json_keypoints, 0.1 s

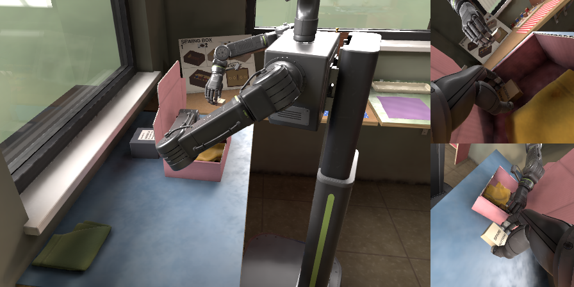R 441 -256 128, 1 -7 -100, -3 100 -7, 31, tips 13 16 104, 18 61 106, 3 60 105, -11 59 102, -23 57 92. L 443 -77 47, 7 -23 -97, -30 92 -24, 31, tips 13 -17 105, 18 -61 106, 3 -61 105, -10 -60 102, -23 -56 92. Base. Camera -118 1001 753, 35 -78 -52, -91 -41 -1
{"right": {"points": [440.2, -247.7, 247.3, 441.7, -281.4, 129.3, 440.3, -230.1, 125.8], "thumb": [12.6, 16.3, 104.5], "index": [17.9, 60.7, 105.6], "middle": [3.4, 60.1, 104.9], "ring": [-10.6, 59.1, 102.5], "little": [-22.8, 56.6, 91.8]}, "left": {"points": [434.4, -49.6, 163.5, 435.3, -52.9, 40.8, 450.6, -100.3, 52.9], "thumb": [12.8, -16.7, 104.6], "index": [17.5, -60.6, 105.6], "middle": [3.0, -60.7, 105.4], "ring": [-10.4, -59.7, 102.3], "little": [-22.8, -56.3, 92.0]}, "base": [0.0, 0.0, 0.000]}

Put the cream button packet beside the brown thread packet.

{"right": {"points": [440.2, -247.6, 247.4, 441.6, -273.8, 128.9, 440.6, -237.3, 126.4], "thumb": [12.4, 28.7, 102.2], "index": [17.5, 54.3, 104.5], "middle": [3.1, 56.9, 104.9], "ring": [-10.4, 57.0, 101.9], "little": [-22.8, 56.4, 91.8]}, "left": {"points": [435.6, -53.4, 150.4, 439.0, -64.3, 29.5, 449.9, -98.1, 38.5], "thumb": [12.6, -29.0, 102.4], "index": [17.7, -53.9, 104.2], "middle": [3.1, -58.4, 105.0], "ring": [-10.8, -57.6, 101.6], "little": [-22.8, -56.2, 92.0]}, "base": [0.1, -0.1, 0.000]}
